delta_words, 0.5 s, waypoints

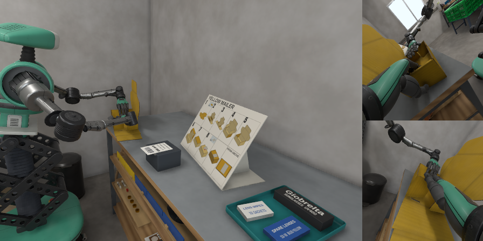R -339 433 1187, -29 87 40, -25 -47 85, 28, tips 50 106 74, 27 143 96, 5 153 102, -18 145 98, -39 122 86. L -408 410 1398, 12 94 -32, -33 34 88, 52, tips 15 -30 123, 21 -95 127, 4 -99 126, -12 -95 121, -27 -95 107. Base. Camera 1224, 1 29 96, 100 -4 0

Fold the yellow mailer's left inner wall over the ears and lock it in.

R down 5 tipnear 1 tipleft 1 open 1t500499501l499501499 L left 4 away 12 tipaway 7 tipleft 3 close 1t500500500i500498499m500499500r500501500l500499499 B500500500
